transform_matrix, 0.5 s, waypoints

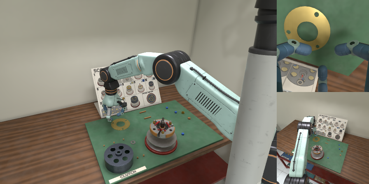R 595 255 72, 0 0 -100, 8 100 0, 43, tips 0 -29 133, 26 15 132, -26 14 132. Base. Camera -172 471 654, 79 -38 -48, -42 -91 1
matrix: -0.997 0.076 0.000 0.595 0.076 0.997 0.003 0.255 0.001 0.003 -1.000 0.072; gripper: 0.043; thumb: 0.000 -0.029 0.133; index: 0.026 0.015 0.132; middle: -0.026 0.014 0.132
base: 0.000 0.000 0.000

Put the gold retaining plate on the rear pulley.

matrix: -0.877 -0.481 -0.002 0.571 -0.481 0.877 0.003 0.250 0.000 0.003 -1.000 0.047; thumb: 0.000 -0.030 0.132
